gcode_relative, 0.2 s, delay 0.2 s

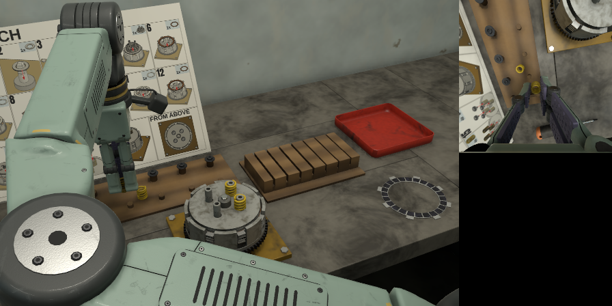R 772 140 84, 0 0 -100, -94 33 0, 17. Base. Camera 167 286 538, 71 -41 -57, -51 -86 -3

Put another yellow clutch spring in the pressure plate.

G91 G1 X-25.7 Y-14.6 Z17.4 A0.2 B0.0 C-6.0 S13.9
